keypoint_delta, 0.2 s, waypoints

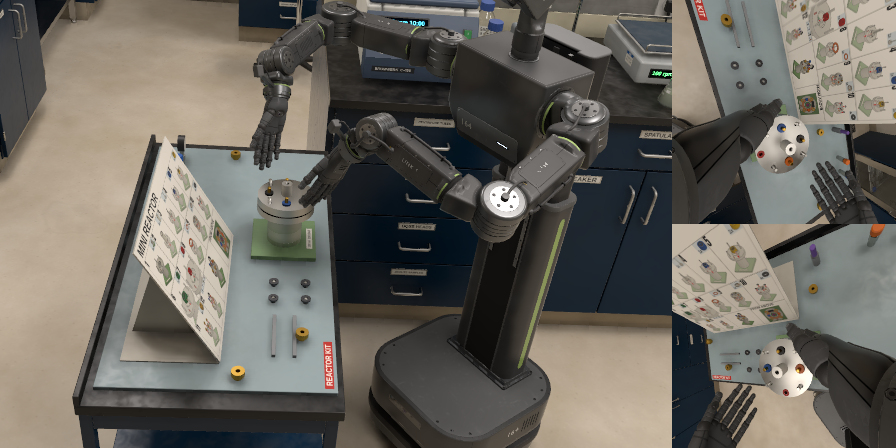R -48 896 1580, 48 28 -83, -50 86 1, 25, tips 46 87 62, 23 120 82, 4 129 86, -15 122 82, -33 103 72. L 8 896 1502, -67 28 69, 12 -87 48, 24, tips 46 -87 62, 23 -120 81, 3 -128 87, -15 -122 82, -34 -104 70. Base. Camera 1146, 5 57 82, 100 -8 0

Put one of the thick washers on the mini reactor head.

R500500500497504500502496500t500500500i500500500m500498502r500500500l500499500 L500462499501495503500503499t499500500i500500500m500499499r500500500l500500500 B500500500
